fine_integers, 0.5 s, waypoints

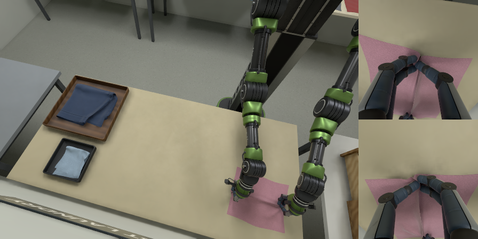R 776 -118 15, 0 0 -100, -100 4 0, 0, tips 0 -6 141, 12 6 144, -12 10 143. L 781 117 17, 0 0 -100, 100 3 0, 0, tips 0 2 144, 12 -10 146, -12 -9 146. Base. Camera 975 -393 1016, -46 -10 -88, -26 96 3
77551,-11823,1479,21704,-22666,16,0,0,-573,14134,1151,630,14444,-1152,967,14341,78071,11734,1709,21841,22566,-3,0,0,187,14428,1152,-1030,14579,-1151,-922,14582,0,0,0

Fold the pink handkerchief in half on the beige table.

77417,-11898,3951,21705,-22671,-5,12,0,1253,13116,1151,-1094,13530,-1152,-362,13688,78011,11787,4083,21847,22564,-16,26,0,-2312,12798,1152,1104,13585,-1152,1133,13586,6,0,-1
